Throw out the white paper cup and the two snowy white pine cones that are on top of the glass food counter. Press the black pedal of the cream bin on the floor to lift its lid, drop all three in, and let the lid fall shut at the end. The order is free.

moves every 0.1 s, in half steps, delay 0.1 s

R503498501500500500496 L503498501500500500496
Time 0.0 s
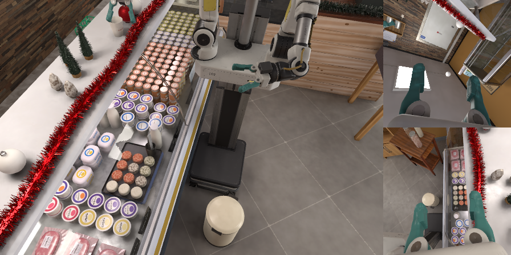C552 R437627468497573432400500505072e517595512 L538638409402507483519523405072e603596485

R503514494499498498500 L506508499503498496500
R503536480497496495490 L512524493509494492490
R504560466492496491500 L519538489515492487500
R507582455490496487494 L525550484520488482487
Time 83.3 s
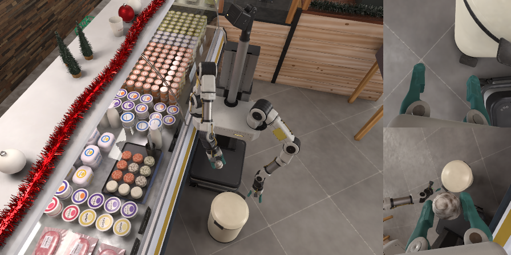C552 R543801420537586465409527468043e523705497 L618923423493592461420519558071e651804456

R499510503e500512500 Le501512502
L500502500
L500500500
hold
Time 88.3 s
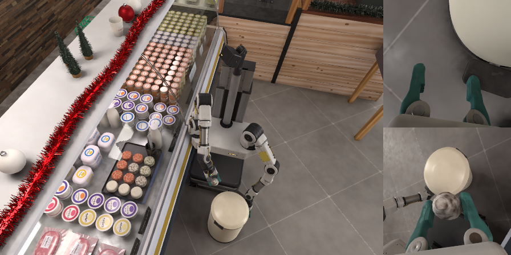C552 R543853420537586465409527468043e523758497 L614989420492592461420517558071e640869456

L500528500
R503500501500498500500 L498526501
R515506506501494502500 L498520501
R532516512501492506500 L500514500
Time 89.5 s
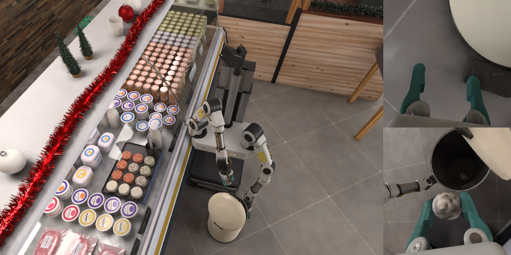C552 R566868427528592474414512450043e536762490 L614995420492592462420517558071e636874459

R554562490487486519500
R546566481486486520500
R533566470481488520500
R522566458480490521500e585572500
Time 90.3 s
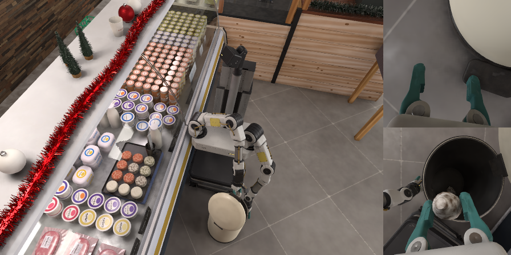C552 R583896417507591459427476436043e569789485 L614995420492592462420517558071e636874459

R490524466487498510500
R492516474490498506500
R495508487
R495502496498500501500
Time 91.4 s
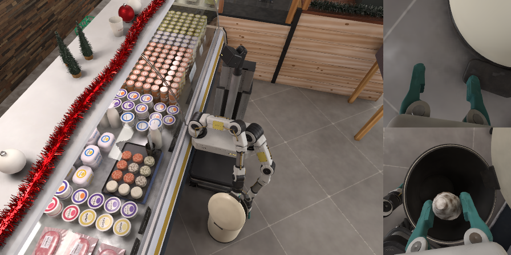C552 R581904407499585448431462438043e574799484 L614995420492592462420517558071e636874459

hold
hold
R498498501500500500529
hold
hold
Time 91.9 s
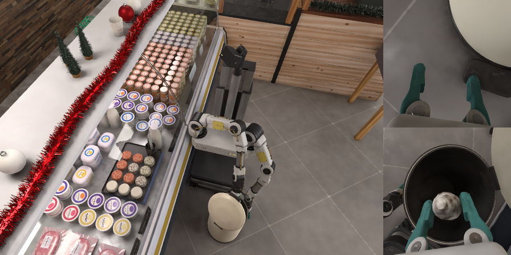C552 R581904407499585448431462438044e574799484 L614995420492592462420517558071e636874459

hold
hold
hold
hold
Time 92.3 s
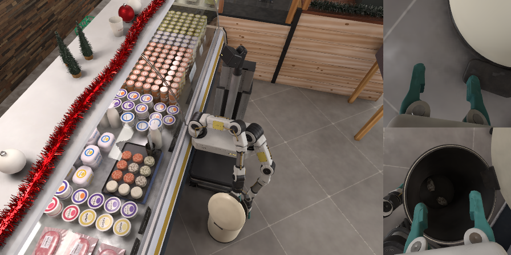C552 R581904407499585448431462438072e574799484 L614995420492592462420517558071e636874459

hold
R499492507502502499500
R501484518504502495500
R505474529509502492500
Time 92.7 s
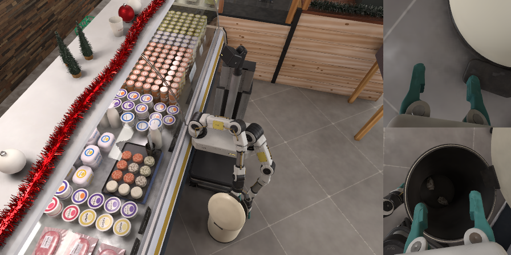C552 R581903408499586449431463438072e574799484 L614995420492592462420517558071e636874459

R507466537514504488500
R507454549517504486500
R505442557520504482500
R496434558522508478500
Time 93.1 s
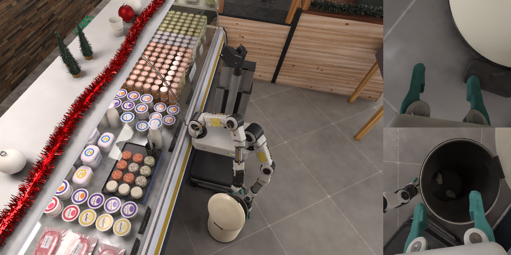C552 R583895417506590458426476437072e568788485 L614996420492592461420517558071e636874459

R484432548521510477500
R469430538519510478500
R457430526518512479500
R449434515514514480500
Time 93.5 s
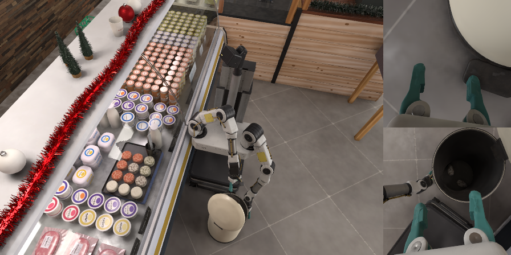C552 R579882426517593468420494440072e553772487 L614996420492592461420517558071e635874459

R442436507510516481500 L500498500
R437442499508516482500 L500492500499500498500
R432444490506518483500 L500484500499498498500e513492499
R430450482503518485500 L500480500499498498500e517488497
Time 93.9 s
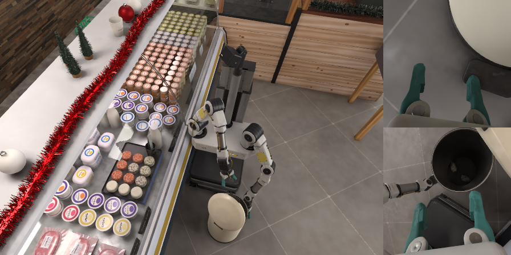C552 R566867427529592473414512450072e537762492 L614995420493592461420518558071e636874459

R428454479501518486500 L498480501
R426458475498518485500 L500478500
R428460474498518485500 L500476500
R440468479499516489500 L501472502
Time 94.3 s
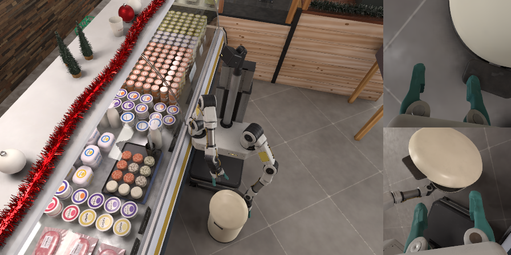C552 R551857422535588468410522462072e527759496 L614990420494592461420519557071e640870458

R455478486498512492500 L502464503
R476488495 L511450508
R493494499 L519440513
L521448513
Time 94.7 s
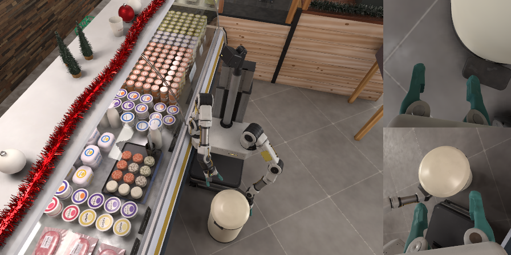C552 R543853420537586465409527468072e524758498 L615981421494592461420519557071e645863455

L518464511e529470507
L510482506
L504492503
hold
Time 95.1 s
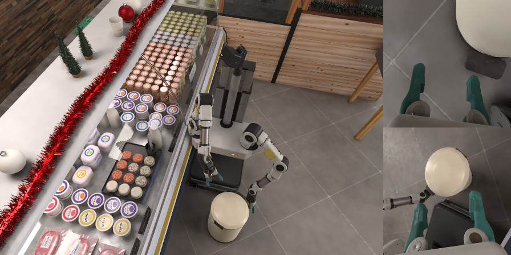C552 R543853420537586465409527468072e524758498 L618975423494592461420519557071e652856456

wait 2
R498494501 L500494500
R498486501e500488500 L500486500e500488500
R499476503e502474499 L500476500e498478501
R499466503e503464496 L500466500e498468501
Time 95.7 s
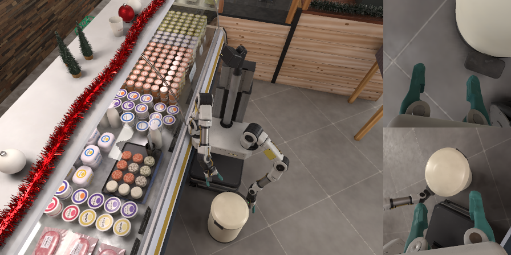C552 R543852420537586465409527468072e523757498 L618974423494592461420519557071e652855455

R499458503e500460500 L500458500e500460500
R500450500e497456504 L500448500e503452498
R500446500e497456506 L500446500e503448496
R498448501e497456506 L500448500e503450496
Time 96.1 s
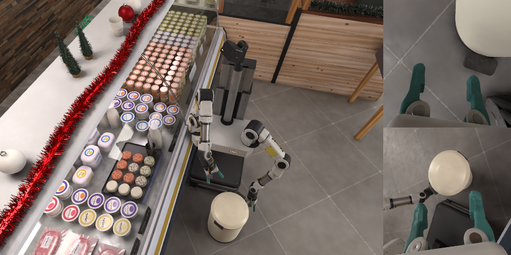C552 R543843420537586465409526468072e523749498 L618965423494592461420519557071e652846455

R499458503e500460500 L498458501e500460500
R499460503e502460499 L500458500e499462503
R498458501e500458500 L500458500e500460500
R498458501e500458500 L500458500e500460500
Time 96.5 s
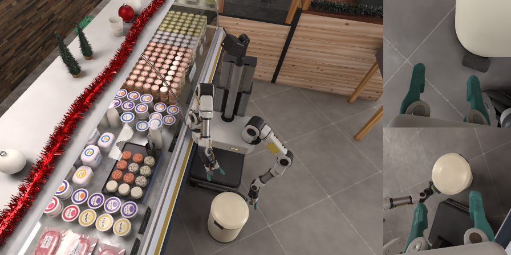C552 R543834420537586465409526468072e523739499 L618955423494592461420519557071e652837455

R498456501e500458500 L500456500e500458500
R501454502e498458501 L498454501e500456500
R501456502e500458500 L498456501e500458500
R498460501e502458499 L500460500e498462501
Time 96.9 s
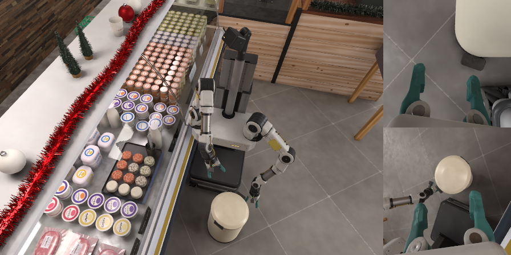C552 R543824420537586465409526468072e523730499 L618946423493592461420519557071e653827455

R498458501e502458499 L500458500e500460500
R498454501e498458501 L500454500e500456500
R499458503e500458500 L500456500e500458500
R499458503e500458500 L500458500e500460500
